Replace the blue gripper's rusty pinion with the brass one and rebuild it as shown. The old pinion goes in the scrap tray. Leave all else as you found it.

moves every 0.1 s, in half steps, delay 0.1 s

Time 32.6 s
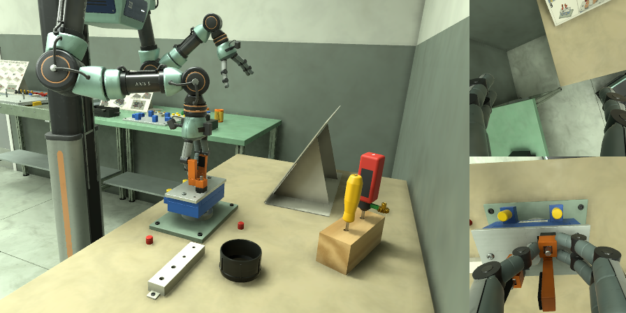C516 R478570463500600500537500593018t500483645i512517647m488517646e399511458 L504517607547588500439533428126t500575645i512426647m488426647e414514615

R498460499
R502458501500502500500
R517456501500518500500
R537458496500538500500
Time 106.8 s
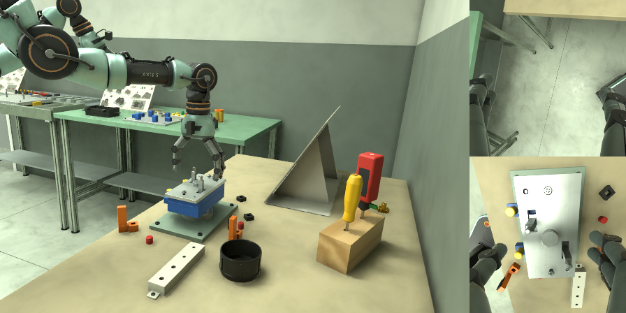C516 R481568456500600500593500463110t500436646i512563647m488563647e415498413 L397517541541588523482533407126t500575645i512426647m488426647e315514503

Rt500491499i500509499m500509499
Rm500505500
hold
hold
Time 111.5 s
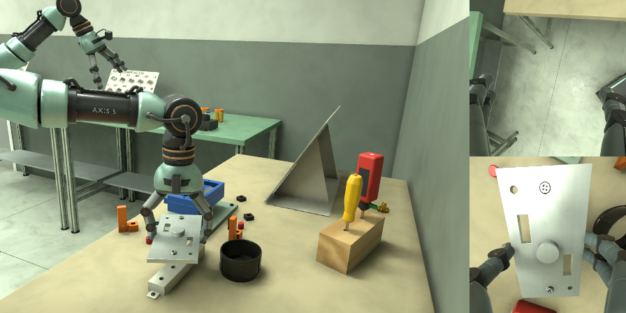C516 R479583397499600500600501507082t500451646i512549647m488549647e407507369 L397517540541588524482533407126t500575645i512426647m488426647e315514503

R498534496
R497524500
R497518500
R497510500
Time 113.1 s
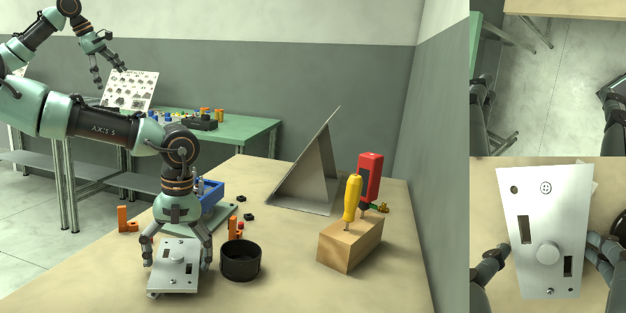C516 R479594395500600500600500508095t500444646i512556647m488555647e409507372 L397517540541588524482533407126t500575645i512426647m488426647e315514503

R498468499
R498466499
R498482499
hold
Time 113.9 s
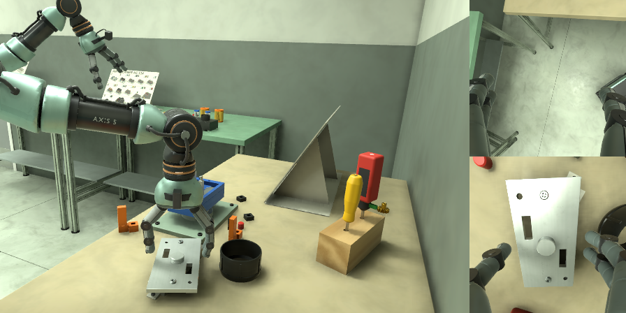C516 R481584400500600500600500508082t500451645i512550647m488550647e409507373 L397517540541588524482533407126t500575645i512426647m488426647e315514503

R520462614500492500500i500489493m500489493
R518466629500480500500t500503497i500488487m500488487
R510466630500470500500t500506493i500488485m500488485
R500464627500466500500t500513487i500489489m500490489
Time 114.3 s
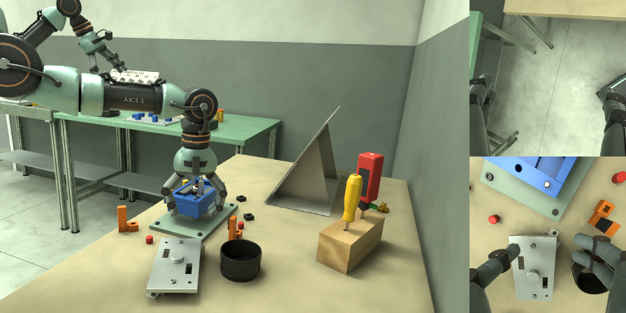C516 R485578423499600500598501518061t500458642i512536638m488536638e413506388 L397517541541588524482533407126t500575645i512426647m488426647e315514503

R492462626501464498500i500490495m500490495
R486466611501468498500t500508493i500497499m500497499
R481478592500474500500i500495500m500495500
R482498562500482500500t500503499
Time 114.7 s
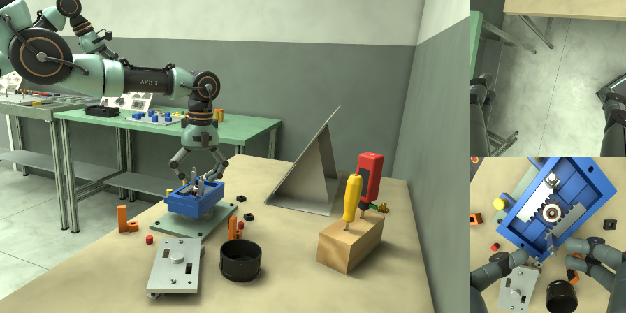C516 R483571448500600500591500541039t500471630i512527631m488527631e415501406 L397517541541588524482533407126t500575645i512426647m488426647e315514503

R488516531500490500500t500499502i500499500m500499500
R493516512t500503499i500495499m500495499
Rt500504500i500499500m500499500
R498498499t500504498i500497499m500497499
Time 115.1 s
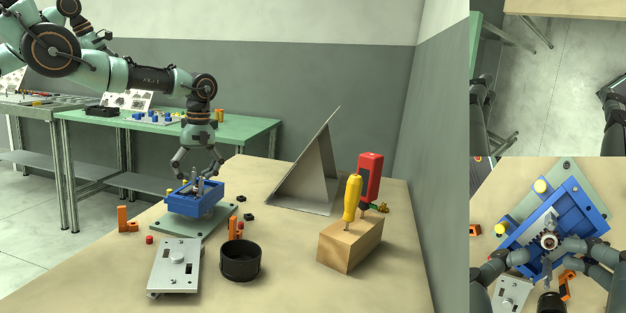C516 R481574455499600499588501547034t500472630i512523631m488523631e416497413 L397517541541588523482533407126t500575645i512426647m488426647e315514503

Rt500502500i500501500m500501500
R498500499
R498510499
R500522497501500498500
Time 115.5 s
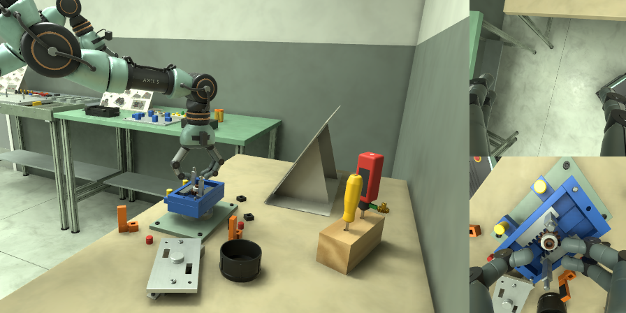C516 R481574455500600500588500547031t500475629i512523630m488523630e416497413 L397517541541588523482533407126t500575645i512426647m488426647e315514503

R500524497
R500522497
R500518497
R497516498
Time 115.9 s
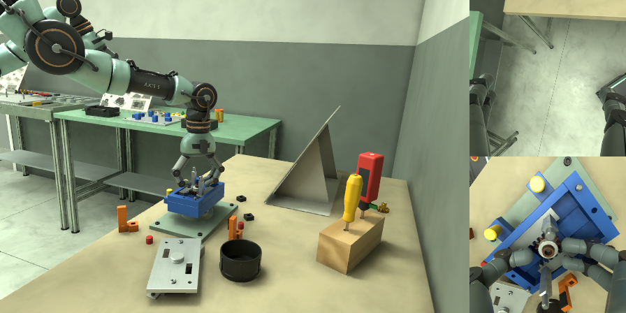C516 R482579455500600500588500547031t500475629i512523630m488523630e418496414 L397517541541588523482533407126t500575645i512426647m488426647e315514503

R497508498
hold
hold
Rt500504500i500496500m500496500
Rt500505500i500495500m500495500
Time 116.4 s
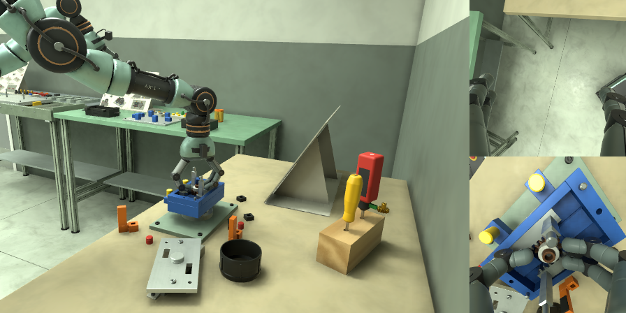C516 R482581455500600500588500547031t500475629i512523630m488523630e418495414 L397517541541588523482533407126t500575645i512426647m488426647e315514503

hold
Rt500503500i500495500m500495500
Rt500502500i500495500m500495500
Rt500503500i500495500
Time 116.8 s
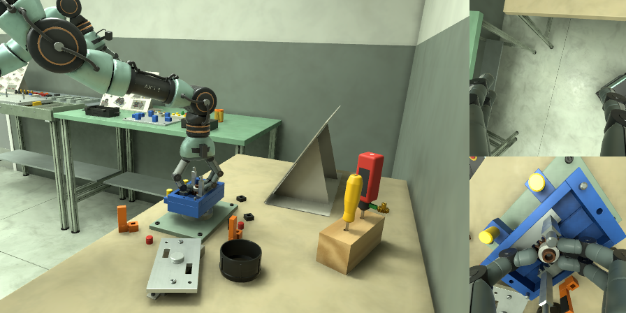C516 R482581455500600500588500547021t500480630i512518630m488518630e418495414 L397517541541588523482533407126t500575645i512426647m488426647e315514503

Rt500503500i500495500m500495500
Rt500499500i500501500m500495500
Rt500501499i500499499m500499499
Rt500503497i500498498m500499498
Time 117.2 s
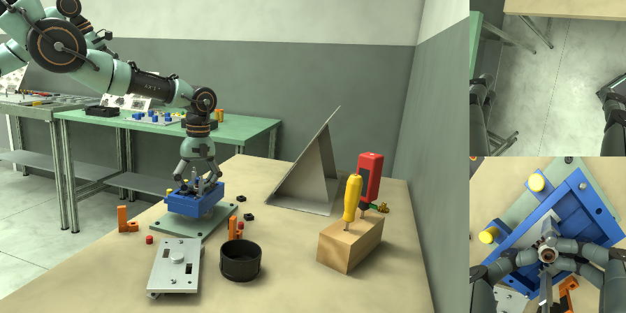C516 R482581455500600500588500547018t500480630i512516631m488514631e418495414 L397517541541588523482533407126t500575645i512426647m488426647e315514503

R497500498t500502498i500498499m500500499
Rt500501499
hold
hold
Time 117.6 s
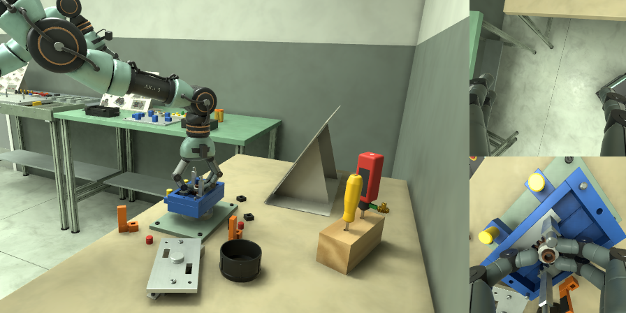C516 R482581455500600500588500547017t500481629i512515630m488515630e418495414 L397517541541588523482533407126t500575645i512426647m488426647e315514503

R498484499
R498470499
R498460499t500502500i500497499m500498499
R495452496
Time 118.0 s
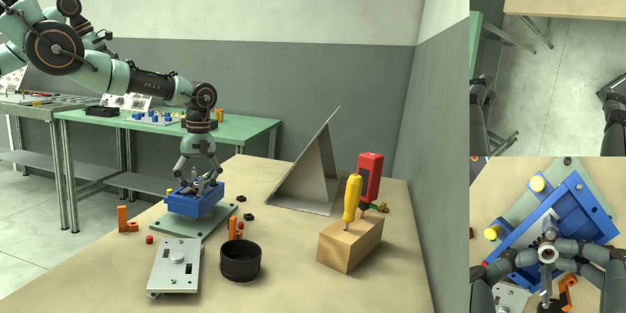C516 R482578455500600500588500547017t500481629i512515630m488515630e417496414 L397517541541588523482533407126t500575645i512426647m488426647e315514503

R480442487
R466432476t500503499
R442460454i500497499m500497499
R420504430
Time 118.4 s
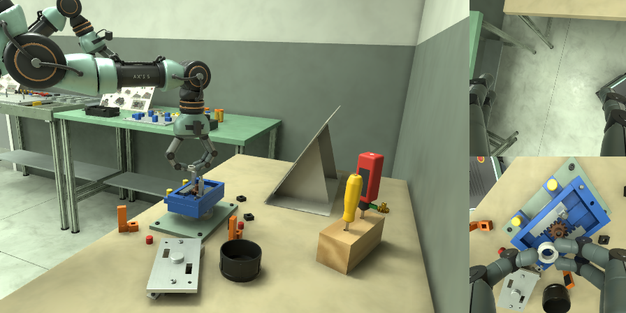C516 R477565452501600501588499547016t500481629i512515630m488515630e410502410 L397517541541588523482533407126t500575645i512426647m488426647e315514503

R408540413
R411556410
R421562410
R425564411
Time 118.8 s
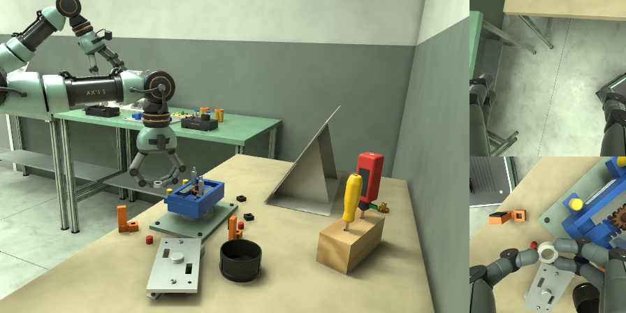C516 R458574434500600501588499547016t500481629i512515630m488514630e391513396 L397517540541588523482533407126t500575645i512426647m488426647e315514503

R429566409
R434568413
R447564428
R464560446
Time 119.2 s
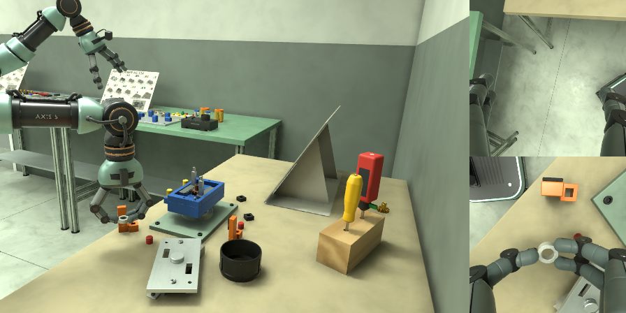C516 R444589415500600500588500547016t500481629i512515630m488514630e377515378 L397517541541588523482533407126t500575645i512426647m488426647e315514503

R481550470
R490540487
R497528498
R498524499
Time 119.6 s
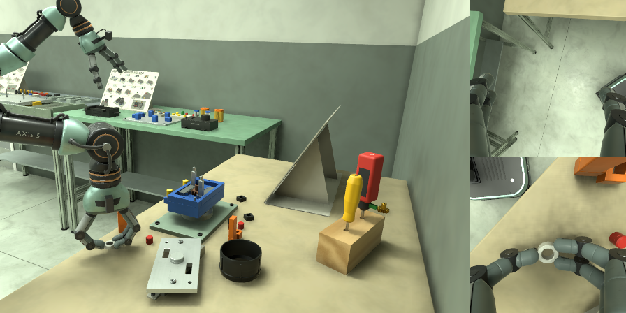C516 R440599410500600500588500547016t500481629i512515630m488514630e374515373 L397517541541588523482533407126t500575645i512426647m488426647e315514503

R498516499
hold
hold
hold
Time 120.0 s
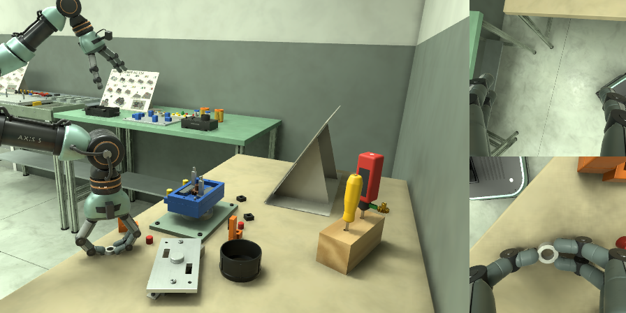C516 R440602410500600500588500547016t500481629i512515630m488514630e375515374 L397517540541588523482533407126t500575645i512426647m488426647e315514503

hold
Rt500501500i500499500m500499500
Rt500499500i500501500m500501500
Rt500498500i500502500m500502500
Rt500497500i500503500m500503500
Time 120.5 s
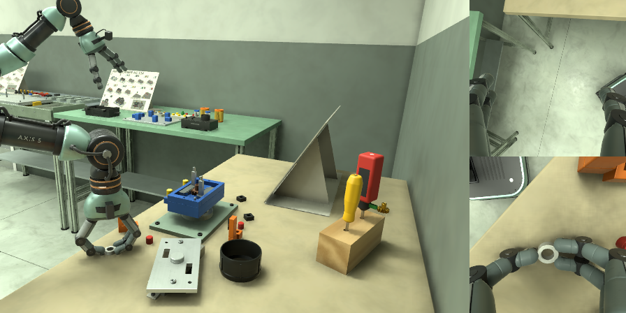C516 R440602410500600500588500547017t500481629i512515630m488515630e375515374 L397517541541588523482533407126t500575645i512426647m488426647e315514503

R498500499t500497500i500504500m500504500
Rt500497500m500503500
hold
Rt500498500i500502500
R498484499t500498500
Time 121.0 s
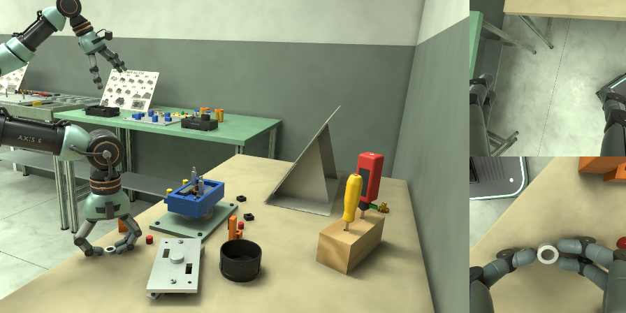C516 R440602410500600500588500547024t500478629i512519630m488518630e375515374 L397517541541588523482533407126t500575645i512426647m488426647e315514503

R500462500t500499500
R506440512t500501500i500501500m500501500
R515426530m500502500
R531422557t500502500
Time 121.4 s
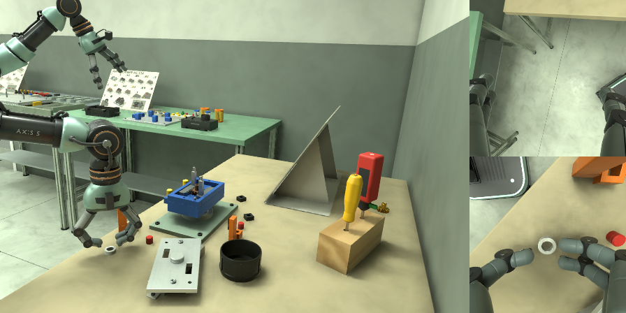C516 R441595410500600500588500547026t500476629i512520630m488519630e374515373 L397517540541588524482533407126t500575645i512426647m488426647e315514503

R547428580
R560432593
R567436593
R570440588
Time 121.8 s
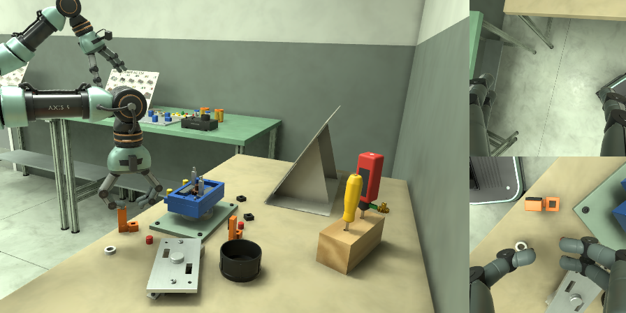C516 R450579426500600500588500547025t500478629i512520630m488521630e381515386 L397517541541588524482533407126t500575645i512426647m488426647e315514503

R575438586
R579444580
R584452574
R577482560
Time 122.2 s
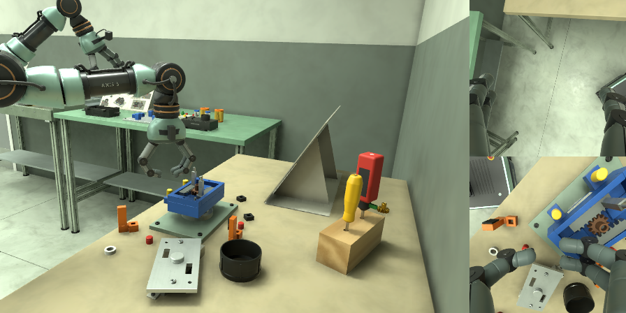C516 R469566447500600500588500547025t500478629i512520630m488521630e404506407 L397517541541588524482533407126t500575645i512426647m488426647e315514503

R564518545
R537540521
R515542507
R500530497
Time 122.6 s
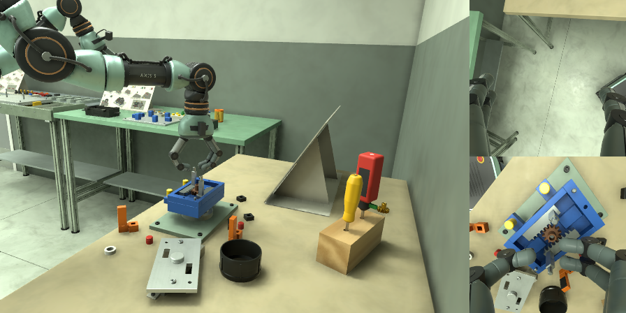C516 R481569455499600500588501547025t500478629i512520630m488521630e414499413 L397517541541588523482533407126t500575645i512426647m488426647e315514503

hold
hold
hold
R500512497
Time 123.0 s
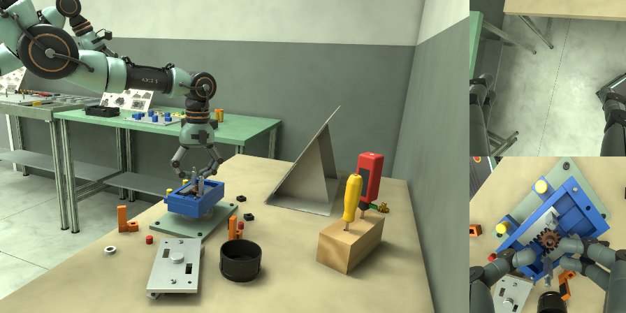C516 R481573455500600500588500547025t500478629i512520630m488521630e415498413 L397517540541588524482533407126t500575645i512426647m488426647e315514503

R500524497
R500526497
R498522499
R498520499
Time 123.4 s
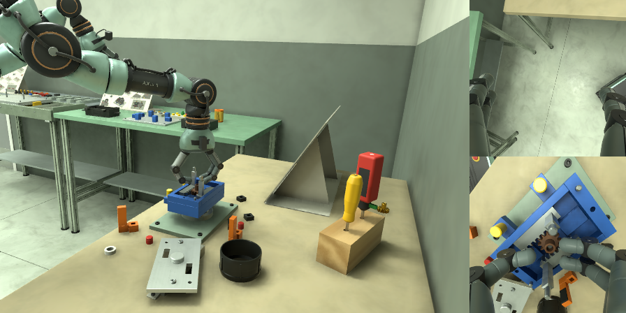C516 R481577455500600500588500547025t500478629i512520630m488521630e416497413 L397517541541588523482533407126t500575645i512426647m488426647e315514503

R497518498
hold
hold
R498498499
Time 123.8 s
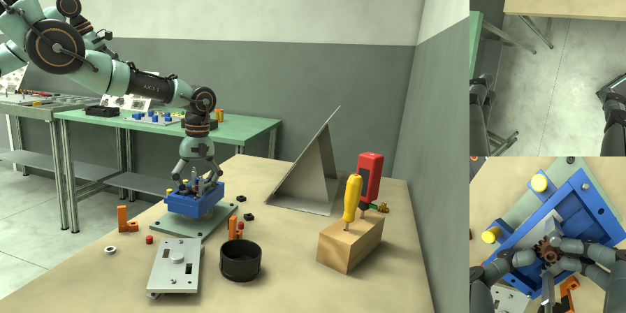C516 R481581455500600500588500547025t500478629i512520630m488521630e418496414 L397517541541588523482533407126t500575645i512426647m488426647e315514503

hold
hold
Rt500504500i500496500m500496500
Rt500505500i500495500
Rm500496500
